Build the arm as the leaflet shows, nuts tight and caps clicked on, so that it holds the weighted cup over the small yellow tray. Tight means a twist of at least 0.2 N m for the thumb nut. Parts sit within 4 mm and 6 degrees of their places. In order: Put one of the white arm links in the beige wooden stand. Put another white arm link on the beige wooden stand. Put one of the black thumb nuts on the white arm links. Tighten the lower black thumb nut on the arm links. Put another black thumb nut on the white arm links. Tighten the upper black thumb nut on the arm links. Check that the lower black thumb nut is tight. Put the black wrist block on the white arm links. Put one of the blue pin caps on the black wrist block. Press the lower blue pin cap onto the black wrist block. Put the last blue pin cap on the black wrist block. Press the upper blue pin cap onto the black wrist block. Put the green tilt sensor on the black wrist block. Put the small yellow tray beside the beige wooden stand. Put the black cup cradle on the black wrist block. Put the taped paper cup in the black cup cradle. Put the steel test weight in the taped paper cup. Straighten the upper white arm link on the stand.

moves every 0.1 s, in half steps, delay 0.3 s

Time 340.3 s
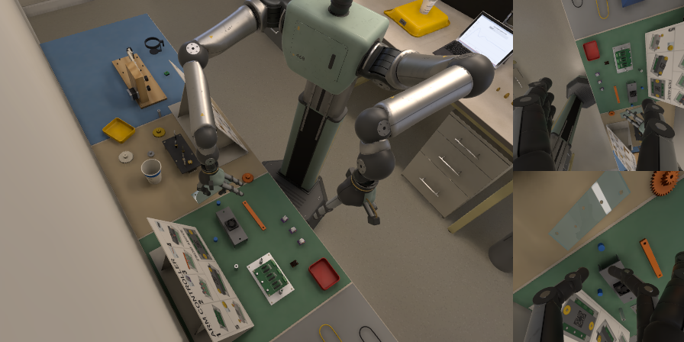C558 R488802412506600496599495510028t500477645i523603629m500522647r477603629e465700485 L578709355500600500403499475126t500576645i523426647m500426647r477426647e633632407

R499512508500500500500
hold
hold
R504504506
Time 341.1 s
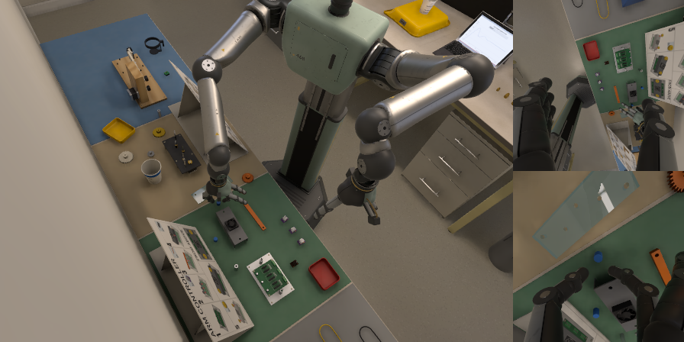C558 R491812411500600501599500512028t500477645i523603629m500522647r477603629e477706475 L578709355499600500403499475126t500576645i523426647m500426647r477426647e633632407

R501522503
R503518503
R500514504
R498506504
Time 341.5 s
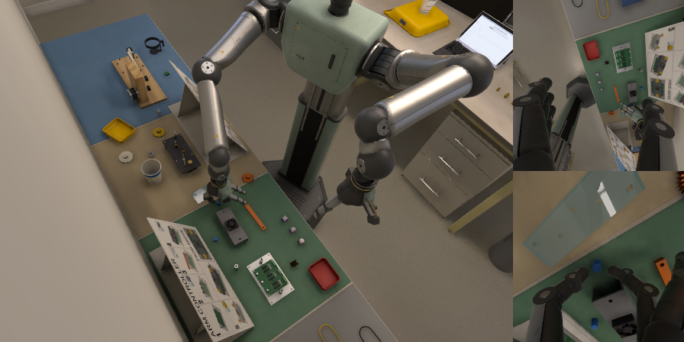C558 R491818413500600500599500513028t500477645i523603629m500522647r477603629e477709476 L578709355500600500403500475126t500576645i523426647m500426647r477426647e633632407

hold
hold
hold
hold
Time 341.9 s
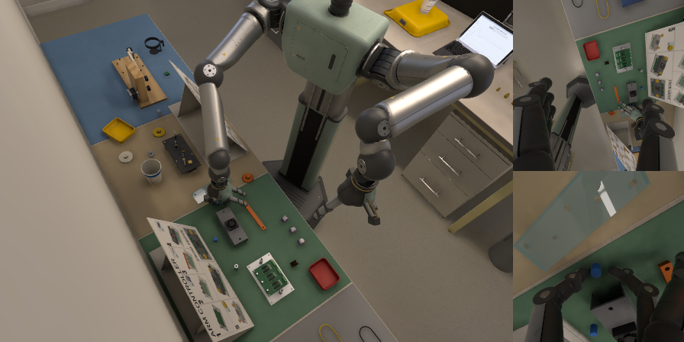C558 R491821413500600500599500513028t500477645i523603629m500522647r477603629e478711476 L578709355500600500403499475126t500576645i523426647m500426647r477426647e633632407

R498498504
R496498505
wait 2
R501498503
Rt500502500m500498500
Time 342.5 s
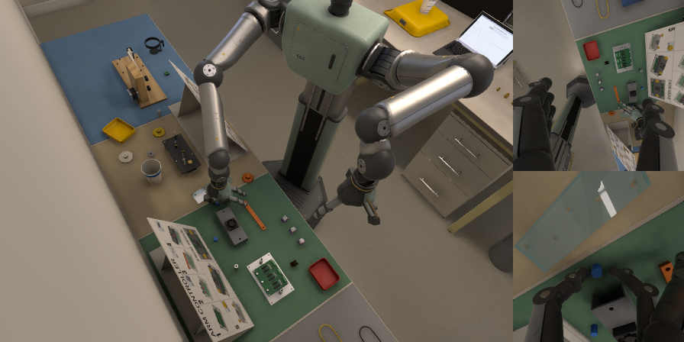C558 R491821413500600500599500513028t500477645i523603629m500522647r477603629e478711476 L578709355500600500403499475126t500576645i523426647m500426647r477426647e633632407

Rt500505500m500495500
hold
Rt500505500m500495500
Rt500505500m500495500
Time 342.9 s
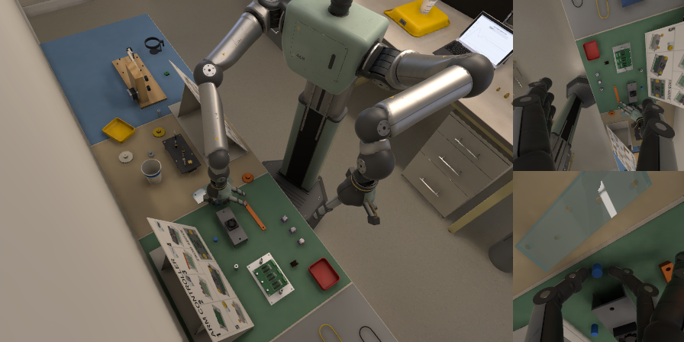C558 R491821413500600500599500513026t500477645i523603629m500521647r477603629e478711476 L578709355500600500403499475126t500576645i523426647m500426647r477426647e633632407

Rt500505500m500495500
Rt500505500m500495500
Rt500502499m500496498
Rt500508497i500496504m500486494r500496504
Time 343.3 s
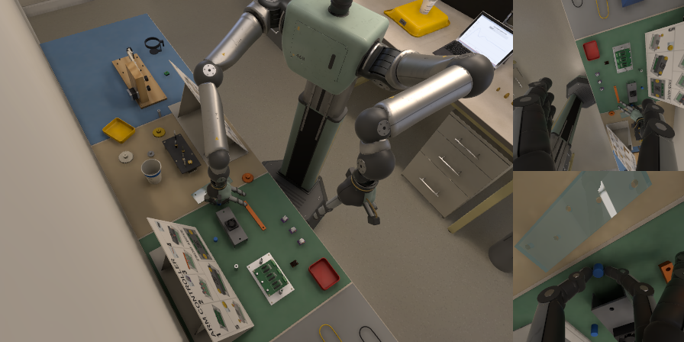C558 R491821413500600500599500513015t500483645i523603629m500515647r477603629e478711476 L578709355500600500403499475126t500576645i523426647m500426647r477426647e633632407

Rt500514494i500494505m500478489r500494505
Rt500516493i500494505m500476488r500494505
Rt500517492i500494505m500476488r500494505
Ri500494505r500494505
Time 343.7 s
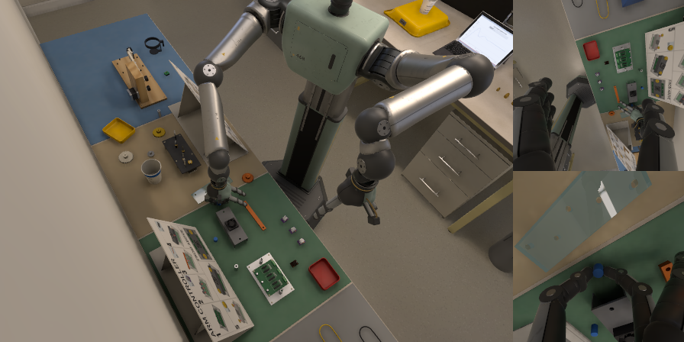C558 R491821413500600500599500513012t500484645i523602629m500514646r477602629e478711476 L578709355500600500403499475126t500576645i523426647m500426647r477426647e633632407

Rt500511496i500493505m500483493r500493505
Rt500506498i500493505m500489496r500493505
R500496504
R500478504i500496503r500495503
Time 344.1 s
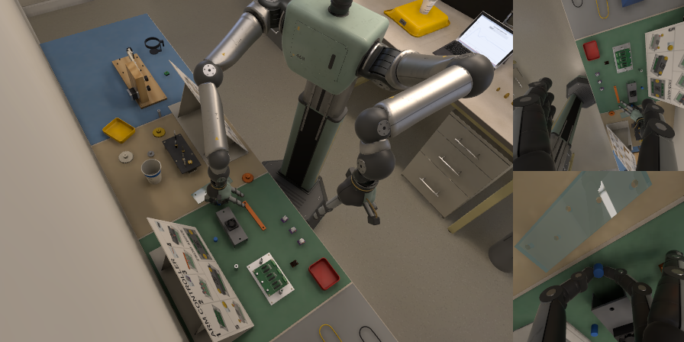C558 R491821413500600500599500513010t500486644i523595635m500513646r477595635e478711476 L578709355500600500403499475126t500576645i523426647m500426647r477426647e633632407

R497456503499502497500r500497502
R489432506496504488500t500507497i500499500
R474416515495510474500t500508497i500501499m500487495r500498501
R445414527489520454500r500499500
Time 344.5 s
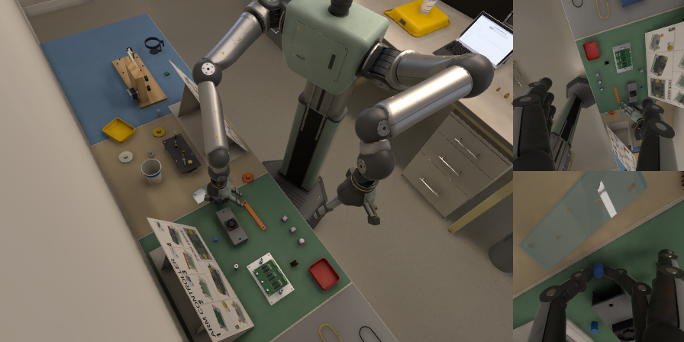C558 R491818413500600500599500513011t500485645i523588641m500513646r477587641e477710477 L578709355500600500403499475126t500576645i523426647m500426647r477426647e633632407

R419420540480528438500t500510496m500485494
R400430549473530439500t500512495m500482492r500498501
R393438555468528446500t500513495m500480491r500496502e432506639
R396446557468526457500t500515493m500478489
